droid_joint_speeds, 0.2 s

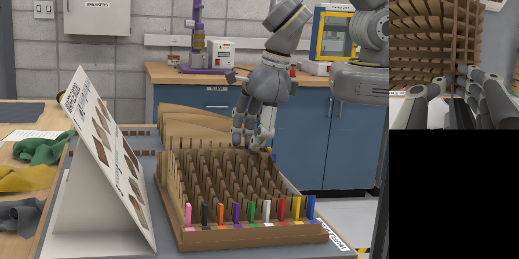R joints -19 34 45 123 -68 49 156, 346 364 135, 18 -3 -98, 40 -91 11, 11, tips 0 -18 175, 30 16 178, 0 16 178, -30 16 178. Torso joints 863. Base. Camera 275 1353 428, 19 -94 -27, -98 -21 5

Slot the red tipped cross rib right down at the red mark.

[0.25, -0.21, 0.15, 0.05, 0.23, 0.05, -0.33, 0.90, 0.000, -0.005, -0.001, 0.000, 0.007, 0.000, 0.000, 0.008, 0.000, 0.000, 0.007, 0.000, 0.000, 0.000, 0.000, 0.00]
